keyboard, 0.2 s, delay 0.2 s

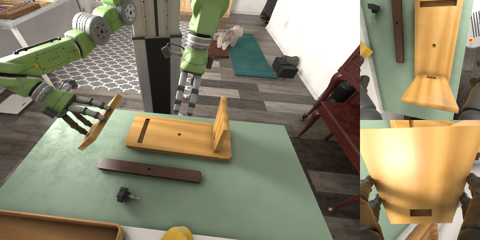R -262 427 366, 75 66 -8, 64 -75 -17, 126, tips 18 -79 143, 18 80 143, -18 76 145, -18 -75 145. L 31 334 398, -14 97 -19, 13 20 97, 126, tips 18 93 134, 18 -93 134, -18 -93 134, -18 93 134. Base. Camera 572, 3 74 67, 100 -4 0

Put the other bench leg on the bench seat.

R> d10 r2 w5 i5 e4 l4
